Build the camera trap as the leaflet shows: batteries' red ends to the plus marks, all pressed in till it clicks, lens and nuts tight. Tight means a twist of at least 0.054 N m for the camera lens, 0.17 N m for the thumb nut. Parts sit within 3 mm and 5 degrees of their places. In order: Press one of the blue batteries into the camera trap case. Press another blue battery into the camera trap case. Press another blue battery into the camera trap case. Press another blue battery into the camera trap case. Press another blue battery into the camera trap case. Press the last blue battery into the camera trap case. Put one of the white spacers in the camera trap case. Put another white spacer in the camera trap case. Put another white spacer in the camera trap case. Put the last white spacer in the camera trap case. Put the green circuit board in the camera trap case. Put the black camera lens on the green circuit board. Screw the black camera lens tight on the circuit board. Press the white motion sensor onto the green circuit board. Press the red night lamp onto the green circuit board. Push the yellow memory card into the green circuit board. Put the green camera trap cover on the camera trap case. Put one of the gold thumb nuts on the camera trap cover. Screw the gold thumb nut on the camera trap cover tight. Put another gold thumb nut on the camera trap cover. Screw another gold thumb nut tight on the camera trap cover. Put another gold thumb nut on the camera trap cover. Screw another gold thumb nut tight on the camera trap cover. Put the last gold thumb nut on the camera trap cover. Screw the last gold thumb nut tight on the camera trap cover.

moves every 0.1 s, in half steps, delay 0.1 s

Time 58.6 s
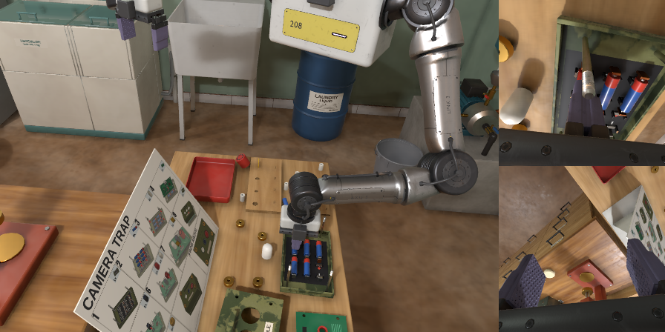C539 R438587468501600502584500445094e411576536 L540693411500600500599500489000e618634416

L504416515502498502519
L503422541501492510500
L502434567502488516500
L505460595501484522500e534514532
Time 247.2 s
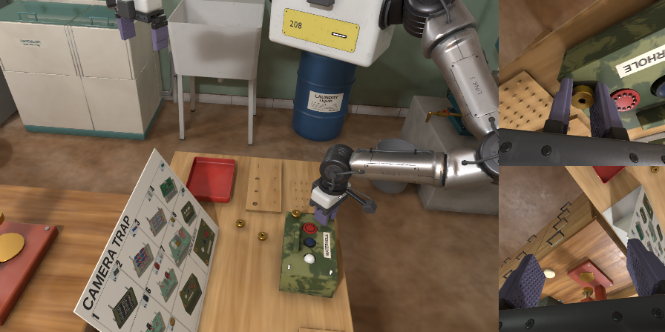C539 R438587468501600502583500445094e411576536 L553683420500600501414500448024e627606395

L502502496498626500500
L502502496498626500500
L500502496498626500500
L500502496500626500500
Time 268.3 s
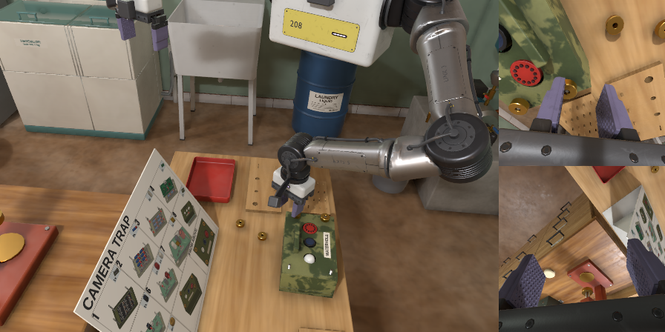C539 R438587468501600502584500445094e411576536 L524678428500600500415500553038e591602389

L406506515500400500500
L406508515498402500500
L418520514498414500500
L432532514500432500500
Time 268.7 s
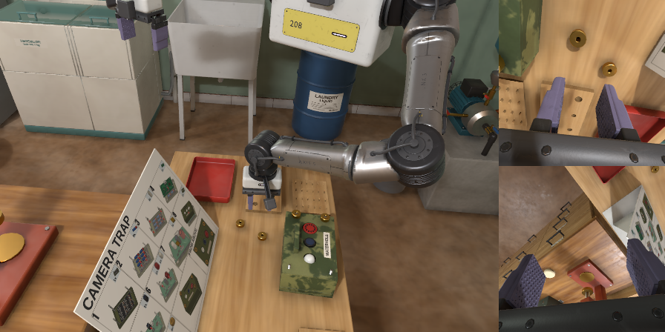C539 R438587468501600502584500445094e411576536 L505680429501600500401501486038e578612398

L459538509500458502500
L481536504498482502500
L496524500
L500510500500500500500
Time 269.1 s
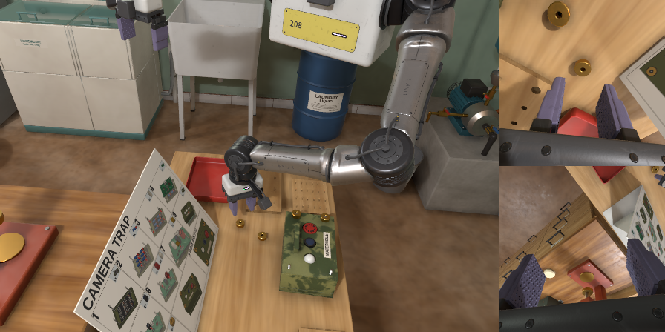C539 R438587468501600502584500445094e411576536 L497687430501600500408500461038e573617403

hold
hold
L500526500
L500550500
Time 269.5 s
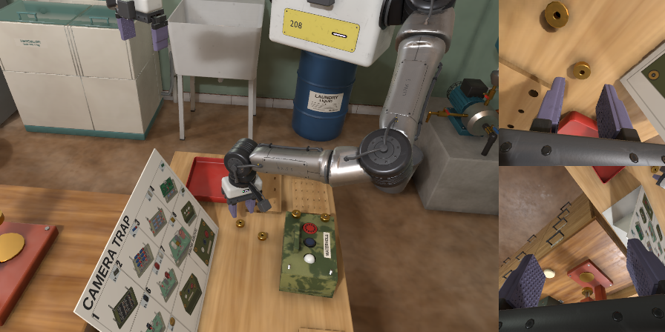C539 R438587468501600502584500445094e411576536 L497688430501600500408501461038e573617404

L500558504e492518519
L498546504
L498536500
L502528500
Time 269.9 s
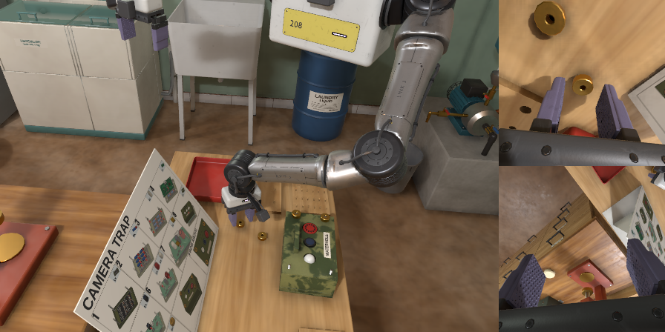C539 R438587468501600502583500445094e411576536 L497698430501600500408501461038e572621408

hold
L502506500
hold
L498500500500500500479
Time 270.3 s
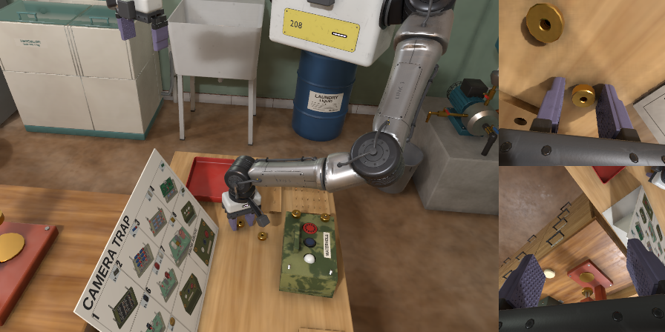C539 R438587468501600502584500445094e411576536 L497701430501600500408501461038e572622409

hold
hold
hold
hold
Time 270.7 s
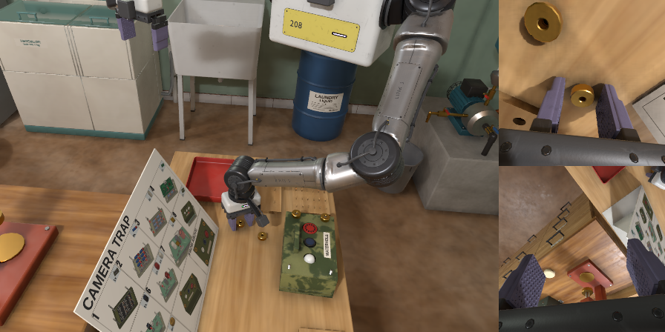C539 R438587468501600502584500445094e411576536 L497701430501600500408501461031e571622409

hold
hold
hold
L500500500500500500492
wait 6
L503484494500486500500
L508470487500470500500
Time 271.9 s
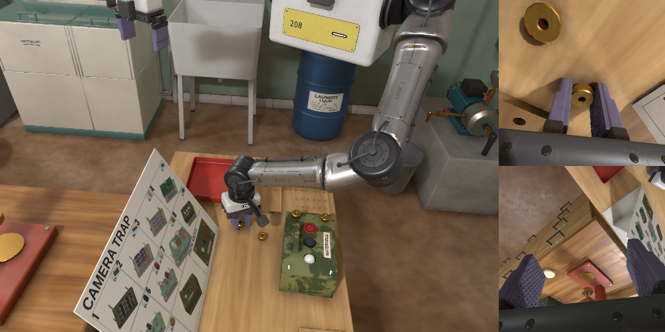C539 R438587468501600502584500445094e411576536 L497701430501600500408501461024e572622408

L518466470500442500500
L527474459500418500500
L529478457500404500500
L527480457500402500500
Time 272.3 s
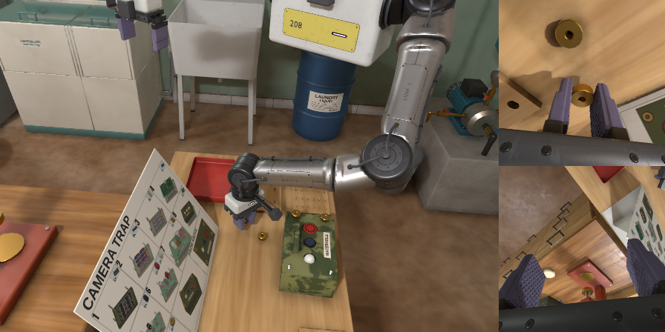C539 R438587468501600502584500445094e411576536 L502695422500600500435500424024e580623406

L525480457500400500500e541508495
L526480455500400500500
L525478457500402500500
L525478457500402500500
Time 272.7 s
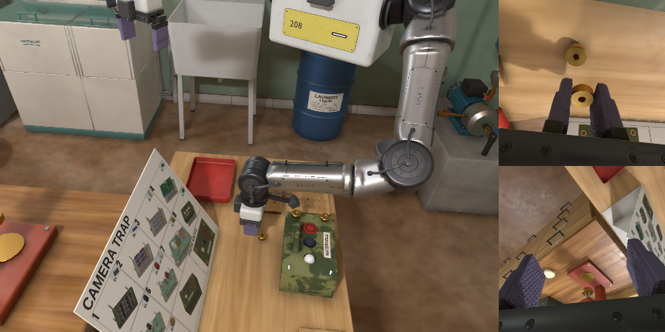C539 R438587468501600502584500445094e411576536 L509691413500600501500501400024e589625405

L525478457500402500500
L526478455500402500500
L528480455500402500500
L528480455500402500500e530506506
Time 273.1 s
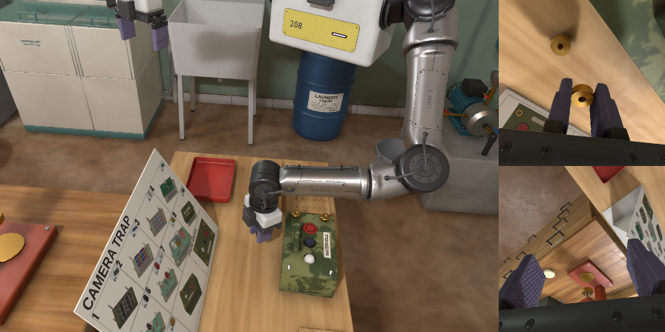C539 R438587468501600502584500445094e411576536 L516686406499600501557501418024e595627406

L527480457500402500500e526506505
L528478455500402500500e523508507
L527480457500400498500e523512511
L530480455500400498500e521510513
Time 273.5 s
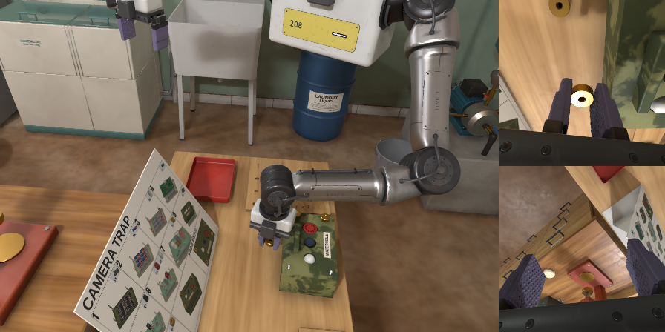C539 R438587468501600502584500445094e411576536 L523682398499600500598501483024e602629408

L530480455500402500500e519510512
L532478455500402500500e519510512
L529478457498402500500e515512512
L525482459498410500500e509510511
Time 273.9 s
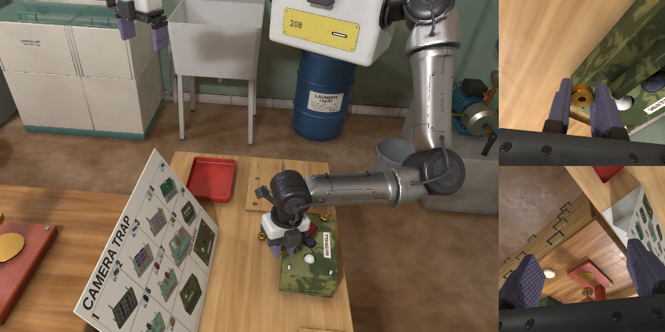C539 R438587468501600502584500445094e411576536 L529677391499600500586500551024e605631411

L517498474500438500500
L510514487500468500500
L502518496
L498514500500498500500
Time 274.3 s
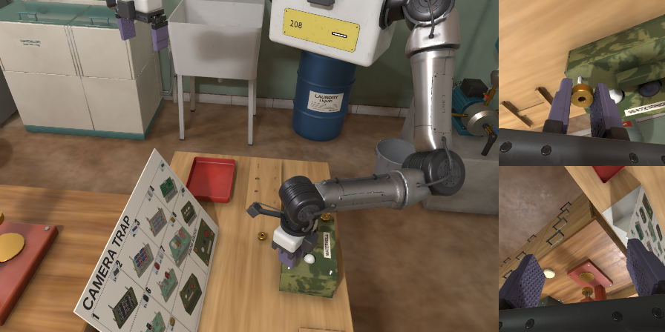C539 R438587468501600502584500445094e411576536 L531678387500600500561500579024e606633413

hold
L498504500
hold
hold
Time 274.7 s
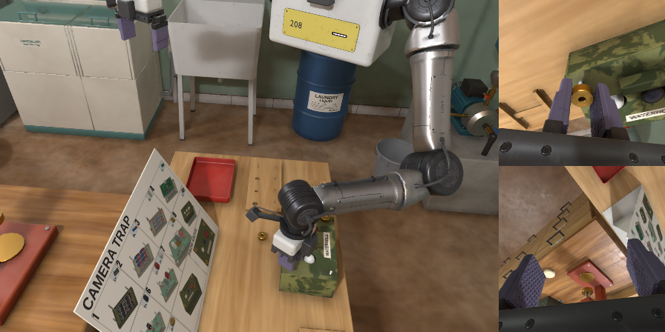C539 R438587468501600502584500445094e411576536 L531679387500600500561500579024e605633413

hold
L502498498
L504500497
L504500497
hold
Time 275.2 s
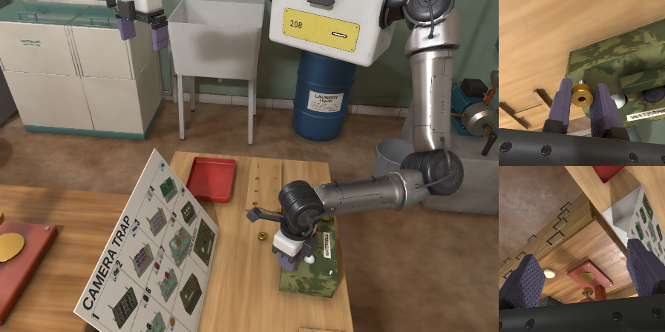C539 R438587468501600502584500445094e411576536 L531679386499600500561500579024e606633413

L500504500
L500508502
L500508502
L500506500
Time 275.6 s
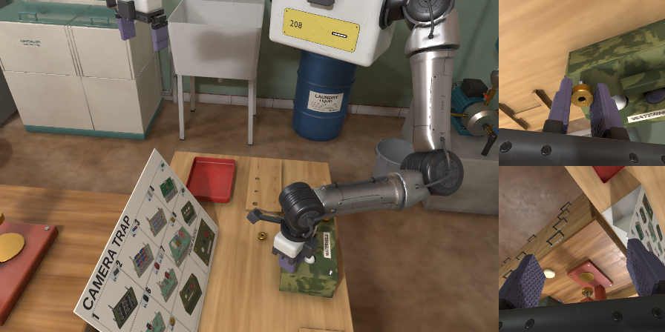C539 R438587468501600502584500445094e411576536 L531680386500600500561501579024e606633413

L500506500
hold
hold
hold
L500504500
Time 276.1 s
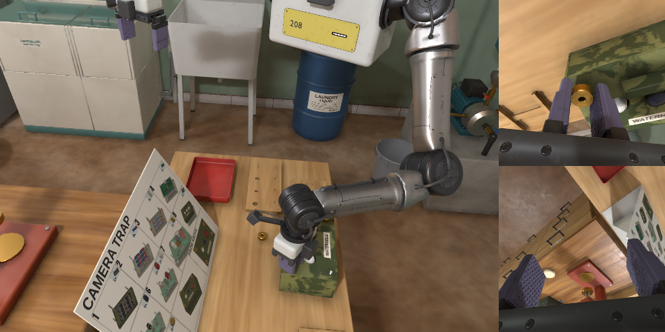C539 R438587468501600502584500445094e411576536 L531681386500600500561500579024e606633413

L500510500500508500500
L500510500500548500500
L500506498500594500500
L500504498500620500500
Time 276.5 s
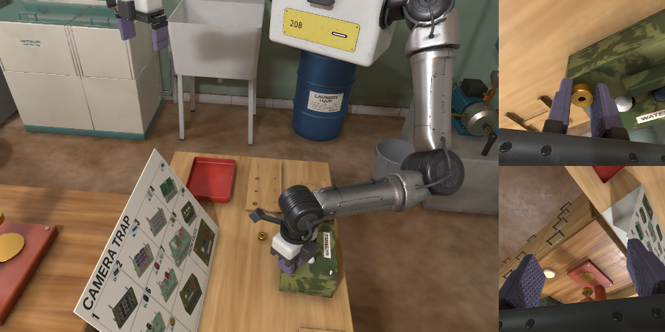C539 R438587468501600502584500445094e411576536 L532682385499600500583501556024e606631411

L498504498500626500500e509464463
L498504498500626500500
L498504498498626500500
L498504500498628500500
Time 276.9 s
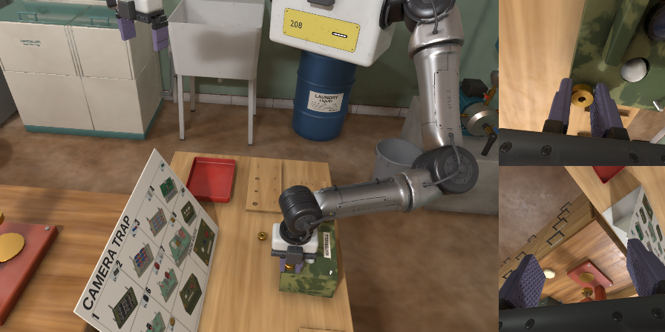C539 R438588468501600502584500445094e411576536 L532682382500600500596501472024e607624404

L498502500500628500500
L498502500500626500500e499466472
L498502500500626500500
L498502500500626500500
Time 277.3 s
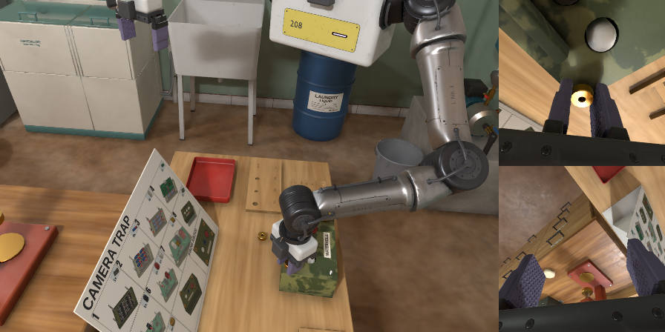C539 R438587468501600502584500445094e411576536 L530682380500600501539501408024e607618399

L500502500500628500500
L500500500500628500500
L500500500500628500500
L500500500500626500500
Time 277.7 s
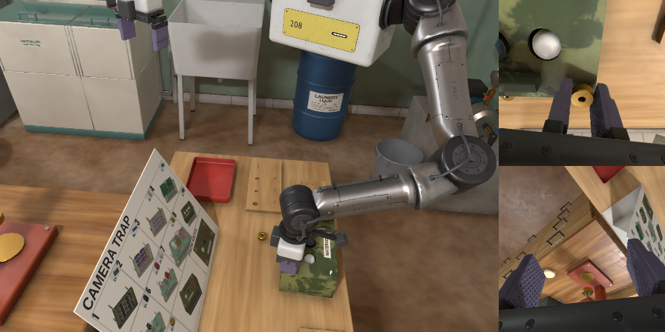C539 R438587468501600502584500445094e411576536 L527682381501600500452501412024e606613395

L500500500500624500500e496470481
L500500500500626500500
L502500500500626500500
L502500500500626500500
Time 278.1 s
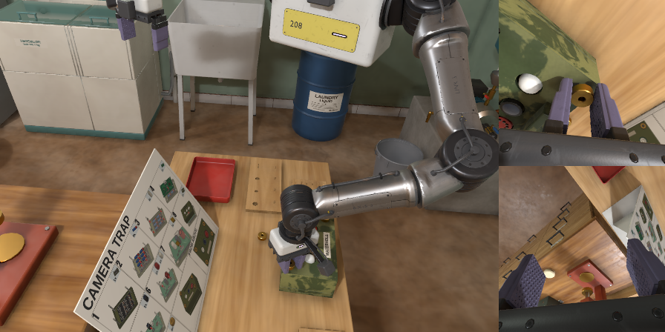C539 R438587468501600502584500445094e411576536 L526682383501600500402501481024e605607392

L502500500500626500500
L502500500500626500500
L500500498500624500500e490472487
L500500498500624500500
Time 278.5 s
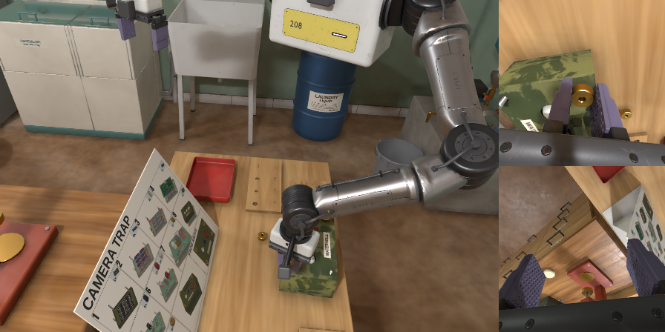C539 R438587468501600502584500445094e411576536 L527682386500600500424501564024e604602389

L500500498500618500515
L500500498500578500507
L500500498500532500500
hold
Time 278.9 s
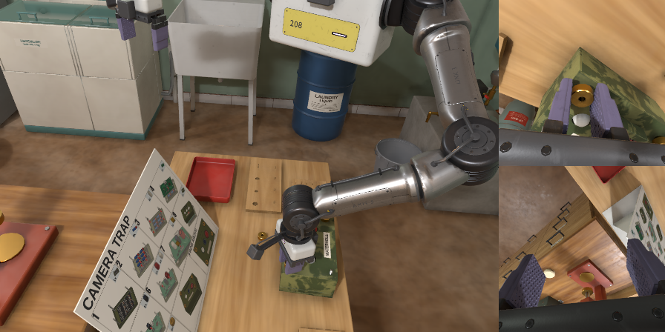C539 R438587468501600502584500445094e411576536 L528682387500600499470501595028e603599388

hold
hold
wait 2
L500500500500450500500
L498498500500400500500
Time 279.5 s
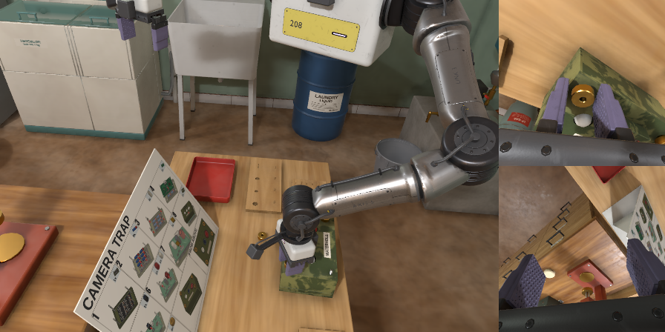C539 R438587468501600502584500445094e411576536 L528682386500600499468501595031e603600388

L498500500500374500500
L498500500500372500500e505518509
L500500500500374500500
L500500500500374500500
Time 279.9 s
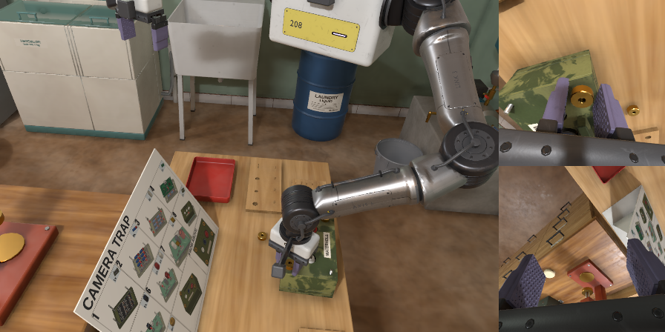C539 R438587468501600502584500445094e411576536 L526682384500600500407500536031e604604390

L502502502500374500500
L502500502500372500500
L500500500500374500500
L500500500500372500500
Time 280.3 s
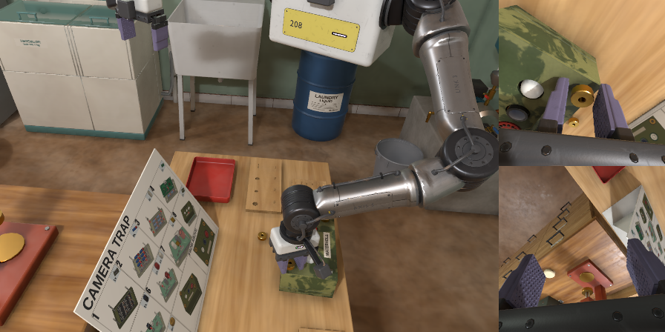C539 R438587468501600502584500445094e411576536 L526682382500600500414500450031e606610393

L500502500500372500500e504522515
L500500500500374500500
L500500500500374500500
L500500502500374500500
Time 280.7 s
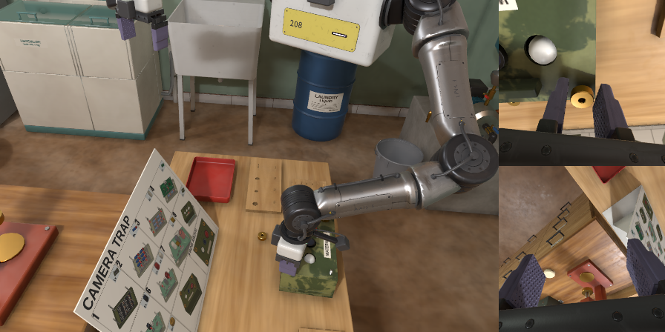C539 R438587468501600502584500445094e411576536 L529682380500600500485500401031e608615397

L500502502500372500500
L500500500500372500500
L500500498500372500500e500526520
L498502500500374500500
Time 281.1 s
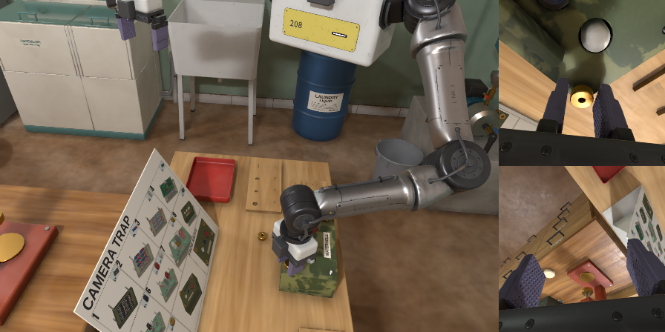C539 R438587468501600502584500445094e411576536 L532682381500600500568501427031e608621401

L498502500500374500500
L500502502500374500500
L500500502500372500500
L500500500500372500500e492532531
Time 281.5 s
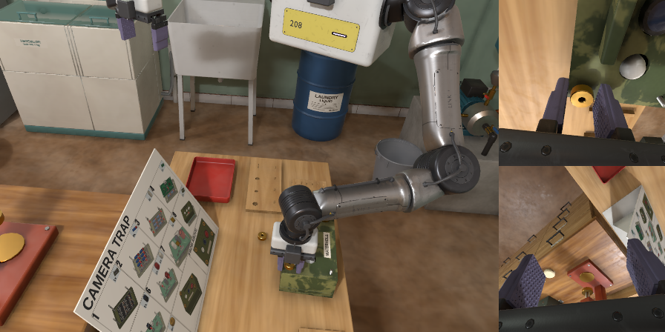C539 R438587468501600502584500445094e411576536 L533682384500600500600500508031e607628408

L500500500500374500500
L500500500500374500492
L500500500500374500500e485534539
L500500500500382500486
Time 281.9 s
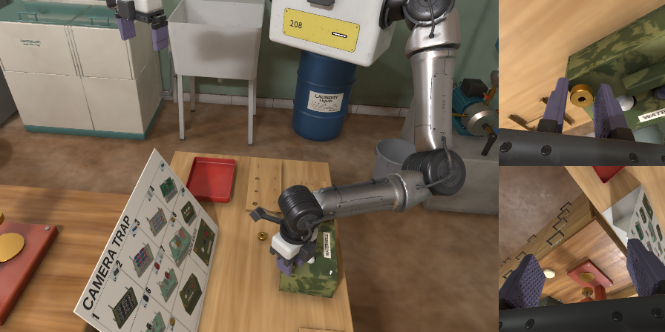C539 R438587468501600502584500445094e411576536 L531682386499600500556500583031e605635415

L500500500500424500500
L500500500498468500500
hold
L500500500500508500493
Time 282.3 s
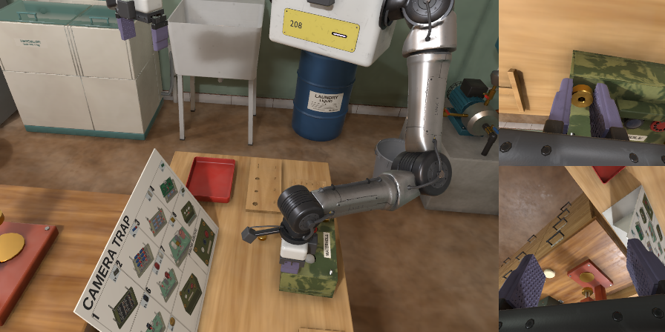C539 R438587468501600502584500445094e411576536 L529682387500600500513500599023e603637418

L498500500500552500500
L498500500500598500500e514470463
L498500500500622500500
L498500500500626500500
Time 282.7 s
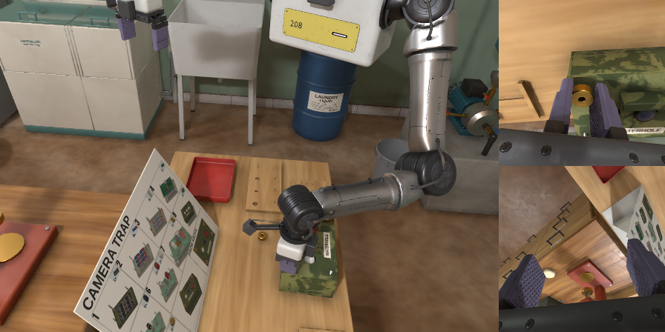C539 R438587468501600502584500445094e411576536 L531682386500600500555501584023e605633413

L498500500500626500500
L498502500500628500500e509464461
L498502500500628500500
L500502500500626500500
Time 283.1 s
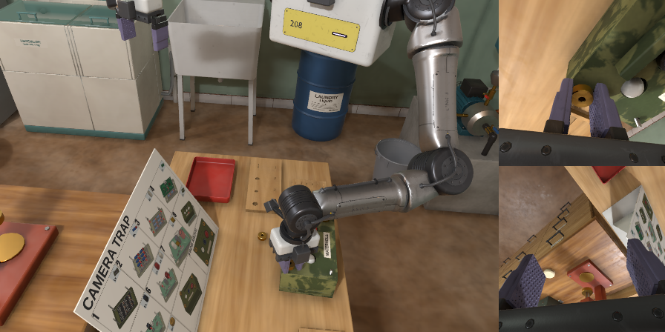C539 R438588468501600502584500445094e411576536 L533682384499600500600501509023e607626405

L500502502500626500500
L500502502500626500500
L500502502500628500500
L500502500500628500500e497464473
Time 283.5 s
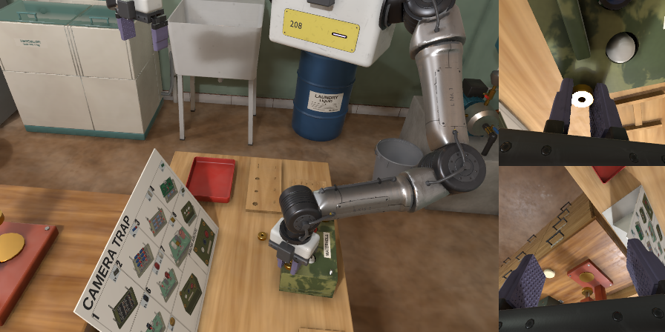C539 R438587468501600502584500445094e411576536 L532682381500600501570501428023e608620400

L500502500500626500500
L500502500498628500500
L500500500498628500500
L500500500500626500500
